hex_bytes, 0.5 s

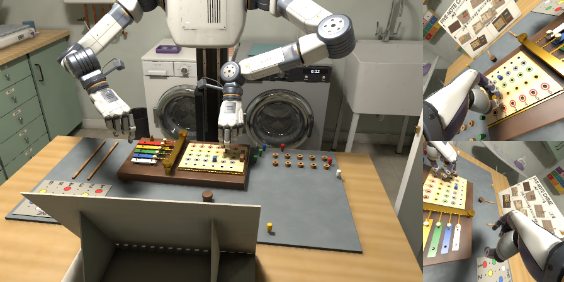R -259 468 895, 1 100 0, 78 0 -63, 30, tips 15 16 124, 15 77 125, 6 44 74, -10 40 66, -22 39 59. L 35 558 998, 1 100 0, 15 0 99, 4, tips 15 -34 124, 23 -51 125, 6 -56 125, -10 -42 57, -22 -42 51. Base. Camera 1490, -1 48 88, 100 2 0

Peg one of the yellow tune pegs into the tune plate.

800800800800800800B1380080080080080080080080080080080080080080080080C7E38327517107FEFFF7EF7F77F88097EC7FF8008008008067ED7F8800800800800800800
